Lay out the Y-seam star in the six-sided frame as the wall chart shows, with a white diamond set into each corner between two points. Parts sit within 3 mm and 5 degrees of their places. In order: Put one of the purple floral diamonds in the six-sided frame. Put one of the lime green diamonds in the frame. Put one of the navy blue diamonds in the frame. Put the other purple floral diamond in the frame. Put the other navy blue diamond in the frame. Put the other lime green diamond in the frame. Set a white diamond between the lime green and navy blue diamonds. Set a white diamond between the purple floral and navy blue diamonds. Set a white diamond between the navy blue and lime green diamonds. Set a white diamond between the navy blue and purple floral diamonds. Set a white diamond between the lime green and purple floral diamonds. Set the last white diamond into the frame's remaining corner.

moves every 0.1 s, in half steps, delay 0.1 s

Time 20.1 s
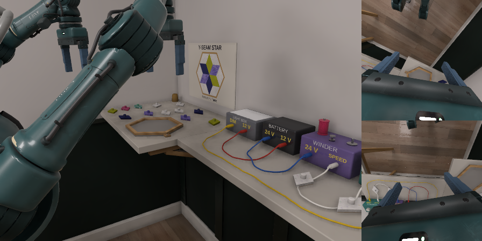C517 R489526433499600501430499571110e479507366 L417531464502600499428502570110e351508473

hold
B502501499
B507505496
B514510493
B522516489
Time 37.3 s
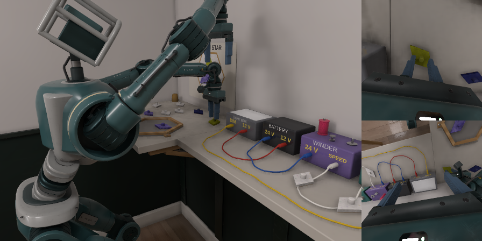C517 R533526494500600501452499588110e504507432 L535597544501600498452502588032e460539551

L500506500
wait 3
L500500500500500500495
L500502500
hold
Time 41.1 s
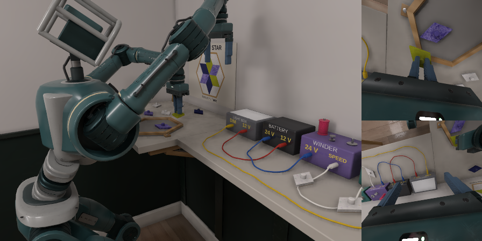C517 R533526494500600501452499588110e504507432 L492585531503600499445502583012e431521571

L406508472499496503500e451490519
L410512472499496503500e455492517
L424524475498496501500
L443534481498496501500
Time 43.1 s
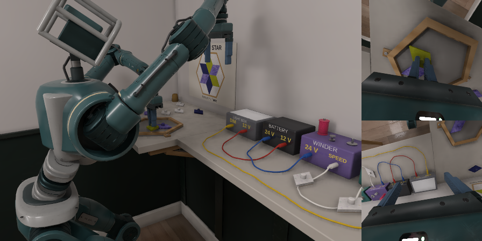C517 R533526494500600501452499588110e504507432 L467596522502600498440503580012e419521577

hold
hold
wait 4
L500502500
hold
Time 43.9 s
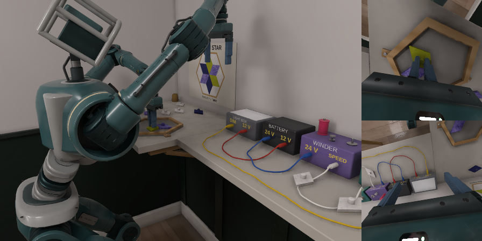C517 R533526494500600501452499588110e504507432 L467597522502600498440503580012e419521577

L500502500
L500502500
hold
L500502500
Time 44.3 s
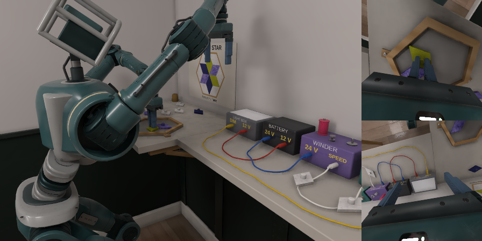C517 R533526494500600501452499588110e504507432 L467597522502600498440503580012e419522577

hold
hold
L500500500500500500514
hold
hold
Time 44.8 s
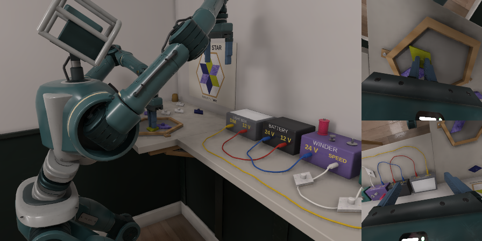C517 R533526494500600501452499588110e504507432 L467597522502600498440502580017e419522577

hold
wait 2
L500490500
L499478503
L494462511e475486501
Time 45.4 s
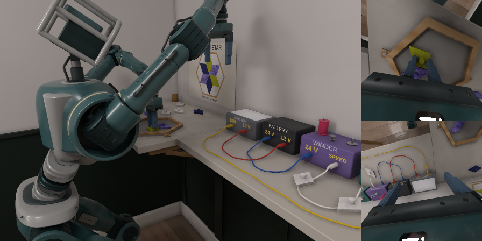C517 R533526494500600501452499588110e504507432 L467597522502600498440502580026e419521577

L483452524500500500506e457486506
L467458543
L453474561
L446486572501498502500
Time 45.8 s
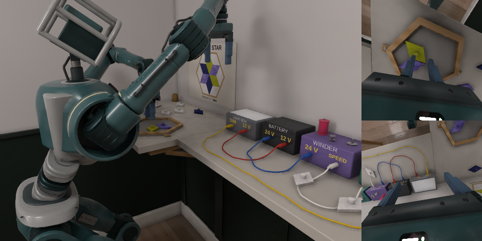C517 R533526494500600501452499588110e504507432 L463588527502600498440503580032e410520580

L445494575e406540529
L443498575
L442502573502498499500
L443506575
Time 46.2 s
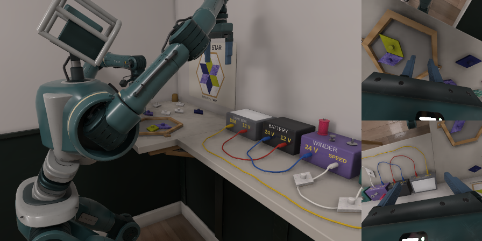C517 R533526494500600501452499588110e504507432 L451586542502600498439503580032e390529586

L445508575
L445510575501498502500
L445512575
L445516575
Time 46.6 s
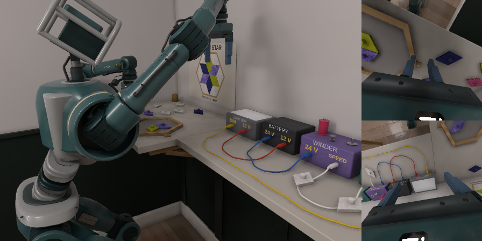C517 R533526494500600501452499588110e504507432 L439588558503600498438503579032e371545587

L446522572503498501500
L458534557
L473544540
L485540523
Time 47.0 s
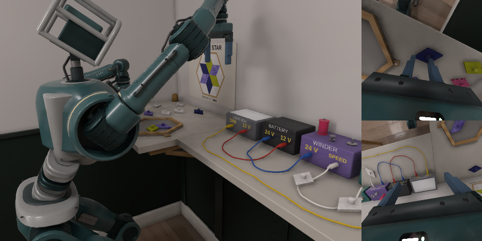C517 R533526494500600501452499588110e504507432 L428592572503600498438503578032e358560583

L493528509
L499516503
hold
L501502502
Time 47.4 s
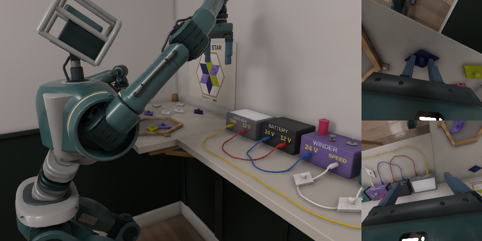C517 R533526494500600501452499588110e504507432 L426599575502600499438502578032e354563581

hold
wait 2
L500500500500500500495
hold
hold
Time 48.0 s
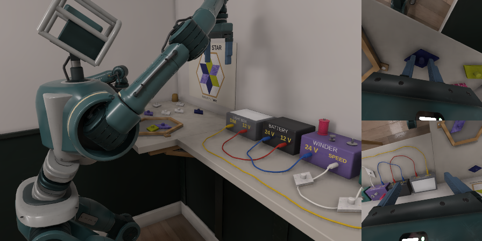C517 R533526494500600501452499588110e504507432 L426599575502600499438502578031e354563581

L500500500500500500495
hold
L500500500500500500495
hold
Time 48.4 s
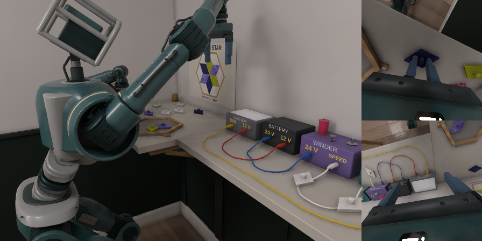C517 R533526494500600501452499588110e504507432 L426599575502600499438502578022e354563581

L500500500500500500495
hold
L500500500500500500496
hold
L500500500500500500496
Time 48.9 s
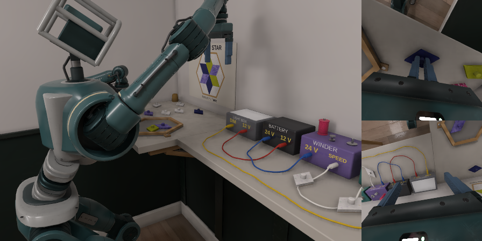C517 R533526494500600501452499588110e504507432 L426599575502600499438502578012e354563581

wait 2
L500490500
L501478497500498500500
L506460489500494500500
L512450480500488500500
L522454468500478500500
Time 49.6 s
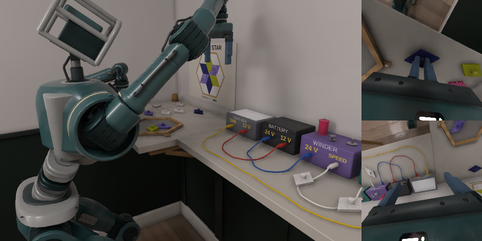C517 R533526494500600501452499588110e504507432 L427595574502600499436502577012e356562582

L527470458498470501500
L531482452498468501500
L531488452500468500500e540452510
L531492452500468500500e537448507
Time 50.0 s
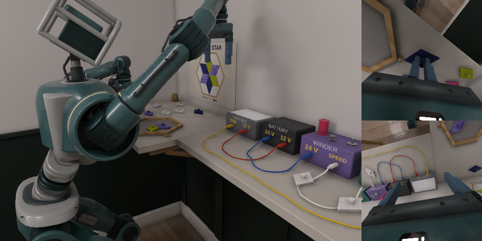C517 R533526494500600501452499588110e504507432 L432587566502600499422502563012e363553585

L529492453500468500500
L531496452497468499500
L531498452499468498500
L531498452500468500500
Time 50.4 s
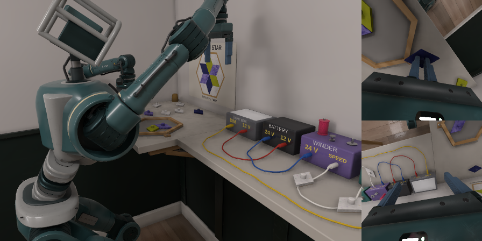C517 R533526494500600501452499588110e504507433 L438586556502600500410502543012e372542587

L530498450500466500500
L531500452497466499500
L529502453499468498500
L531504452499468498500e551454487
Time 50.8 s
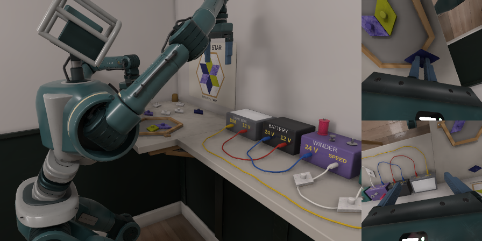C517 R533526494500600501452499588110e504507433 L445585546502600501402502520012e383533586

L532504454500468500500e554454484
L530506454498468501500e553458482
L528512455497468499500
L525522458499472498500
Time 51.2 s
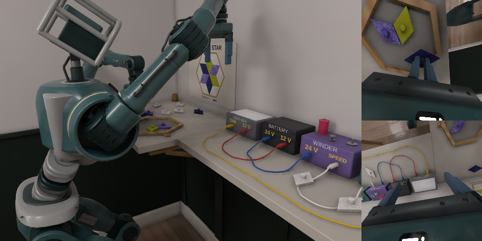C517 R533526494500600501452499588110e504507432 L451586536501600501400501496012e395523583

L521530466500478500500
L514530480500486500500
L506524493
L500516500
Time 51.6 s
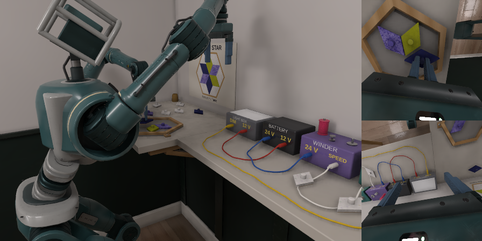C517 R533526494500600501452499588110e504507432 L455592528501600501402502480012e405519580

hold
L500502500
hold
hold
hold
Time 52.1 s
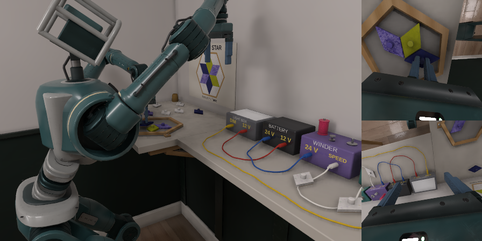C517 R533526494500600501452499588110e504507432 L455594528502600501402502479012e405520581

hold
L500502500
L500506500
L498512501
L498514501
L500512500
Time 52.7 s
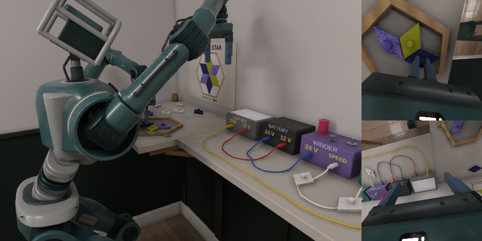C517 R533526494500600501452499588110e504507432 L455596528502600501402502479012e406520581

L502508499
L500504500
L500502500
hold
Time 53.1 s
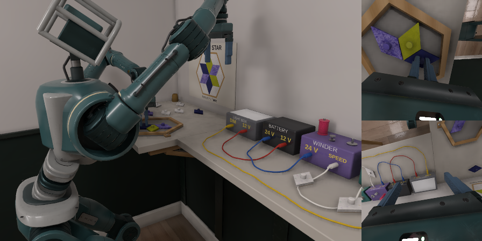C517 R533526494500600501452499588110e504507432 L455597528502600501402502479012e407521581

hold
hold
L501500502500500500515
L500500500500500500514
hold
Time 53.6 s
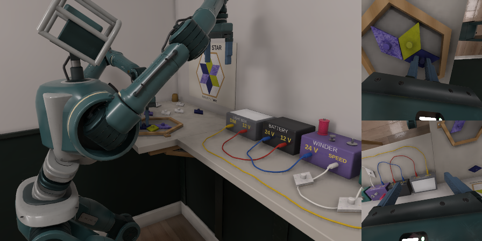C517 R533526494500600501452499588110e504507432 L455598529502600501402502479022e407521581

hold
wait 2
L500490500
L499478503e488490496
L501462513500506500500e474492499
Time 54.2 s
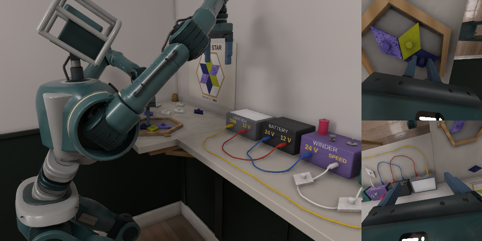C517 R533526494500600501452499588110e504507432 L455597528502600501402502479026e406521581

L499452526500514500500e465500505
L499458543500522500500e458514514
L498474556500528500506e456526519
L498488563500532500500e458534520
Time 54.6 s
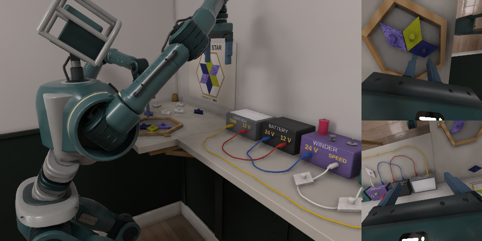C517 R533526494500600501452499588110e504507432 L455588534502600501401502489026e399521582

L496494563500534500500e463534516
L498498563501534502500
L500500562503532501500
L500502562502532499500
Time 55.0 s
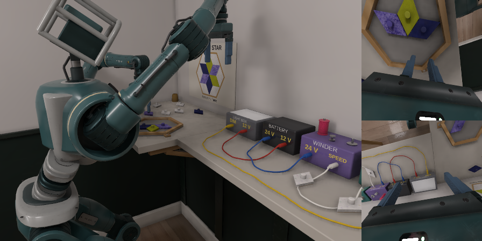C517 R533526494500600501452499588110e504507432 L455586547502600500401502513032e391528586

L498502563500532500500
L499504565500534500500
L499504565502534499500
L499506565502532499500
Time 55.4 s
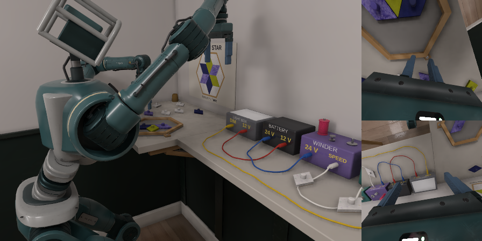C517 R533526494500600501452499588110e504507432 L455587561502600499407502536032e385535588

L498506563500532500500e481514501
L498508563501534502500
L500508562502534499500
L499514565502532499500
